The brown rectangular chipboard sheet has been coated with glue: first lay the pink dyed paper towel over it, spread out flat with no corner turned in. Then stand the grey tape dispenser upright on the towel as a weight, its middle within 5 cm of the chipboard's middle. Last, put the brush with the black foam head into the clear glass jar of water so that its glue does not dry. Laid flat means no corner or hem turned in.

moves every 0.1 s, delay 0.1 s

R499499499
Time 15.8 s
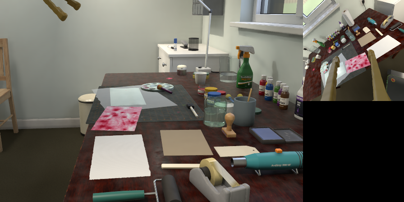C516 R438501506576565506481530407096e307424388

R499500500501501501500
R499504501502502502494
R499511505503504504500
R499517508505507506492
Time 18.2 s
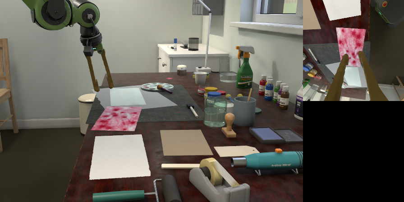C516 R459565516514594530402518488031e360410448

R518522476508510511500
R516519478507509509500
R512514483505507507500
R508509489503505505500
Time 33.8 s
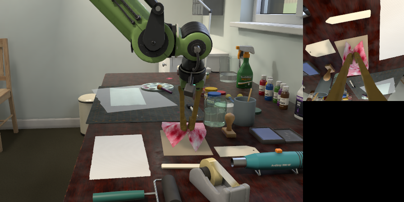C516 R525581460500594533400500498001e417433438

R500522479507500500500
R499519482505500500500
R500516485
R500512489
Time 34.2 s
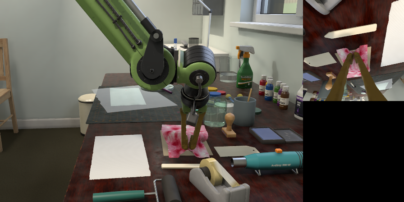C516 R525590451500591543400500498001e425440430

R499510491
R499507493500500500500
R500503495
R500501498
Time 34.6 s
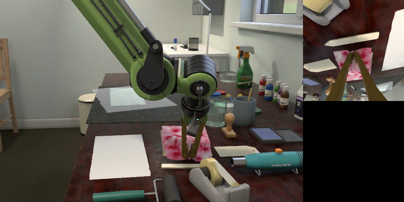C516 R525594448500590543400500498001e428443428

hold
hold
R499501499500500500515
R499501498
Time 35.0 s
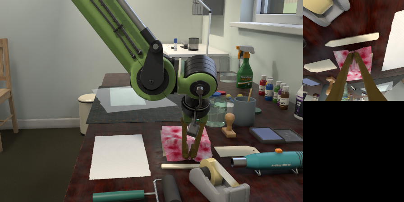C516 R525594448500591542400500498001e428443428

R499501497
R499501497500500500521
R499501498
R499501498500500500514
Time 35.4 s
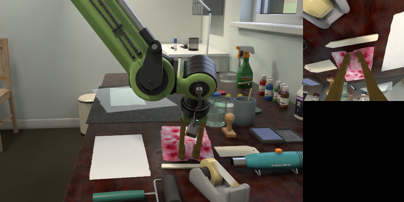C516 R525594447500590543400500498024e428443428

R499501498
R499501498500500501513
R499501498
R499501497
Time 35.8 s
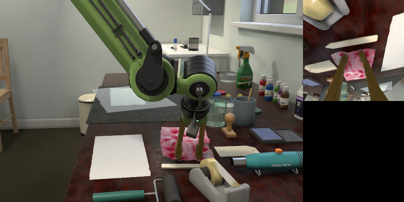C516 R525594447499590543400500498041e428443427

R499501498
hold
hold
R500496499
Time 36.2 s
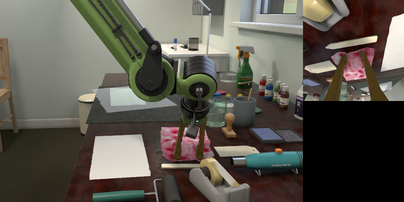C516 R524594446499590543400500498042e428443427

R500488499
R499476499
R499466498499500499504
R501459493496499499500
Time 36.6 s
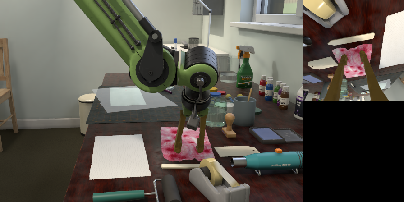C516 R525587446499591542400500498042e425440427

R502458487492497498510
R504465479488496497500
R505475473485495497512
R507483471484494497500
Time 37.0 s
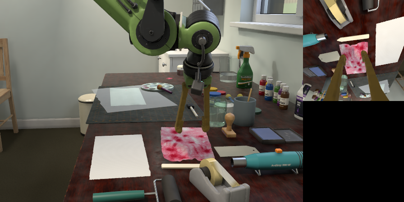C516 R526571439500596529400502494054e414431429

R507488471483494496508
R506492470482495496500
R506494470482495496509
R506497470482494496500
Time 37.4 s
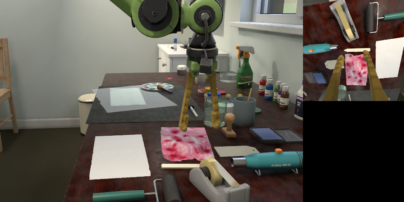C516 R529567427503600505401504484066e410428431

R506500470482494496509
R506503470482495496500
R506506470482495496508
R506508470482494496500
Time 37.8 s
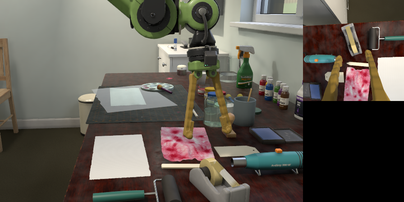C516 R531567414509598480403504475080e410428433

R507510471483494497506
R506510474484495497500
R504509478486496497500
R503506484490497498500
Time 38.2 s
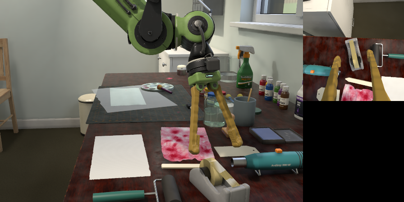C516 R534571402516590459406501467088e413430434

R502504490494498499500
R500502495
R499500498499500500505
hold
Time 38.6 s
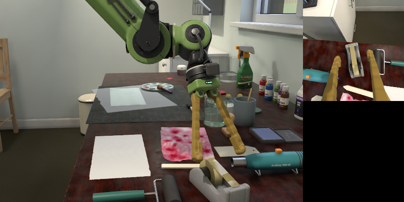C516 R535573399518586452407500464088e416432434

hold
hold
R499500499500500499497
hold
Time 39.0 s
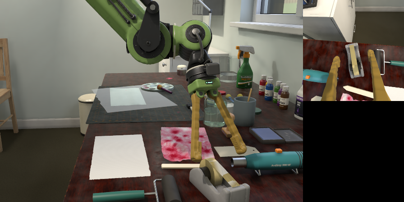C516 R535573399518586452407500464093e416432434

hold
R500499499
R500499500
R499502502
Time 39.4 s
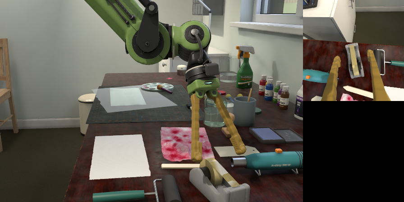C516 R535573399519586452407500464090e416432434

R499507503
R501515501
R502521498
R502525494501500501500
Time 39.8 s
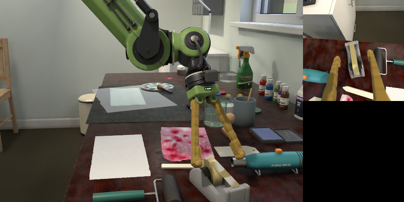C516 R535578400519586452407500464090e418434434

R502525491
R503523491
R502518493
R501513494
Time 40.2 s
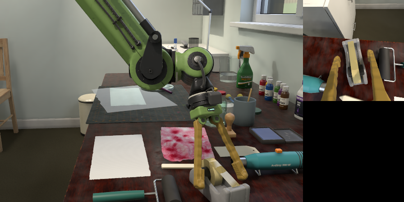C516 R537588397518586452407500464090e425440433

R501509495
R500504497
hold
R499499500500500500460
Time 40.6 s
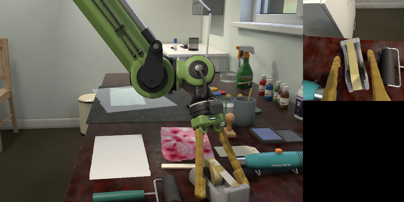C516 R537592395518586452407500464090e428443432

R500499500500500500460
R500499499500500500460
R499499499500500500460
R499499499500500499460
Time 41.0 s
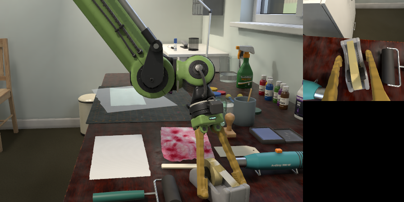C516 R537592395518586452407500464075e428443432

R500499499500500499468
R499500499
hold
hold
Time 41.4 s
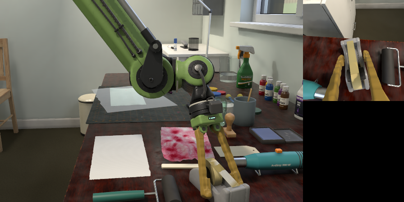C516 R537591395518586452407500464063e428442432

hold
R499496499
R499491499
R499483500
